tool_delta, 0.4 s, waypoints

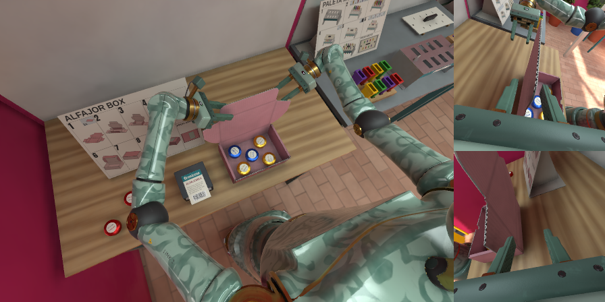R 235 664 504, -75 53 -39, -39 12 91, 50. L 16 578 364, 80 52 28, 39 -11 -91, 39. Base. Camera 1636, 3 93 36, 100 -3 0

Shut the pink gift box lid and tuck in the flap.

R500500500 L501501512500500500504 B500500500
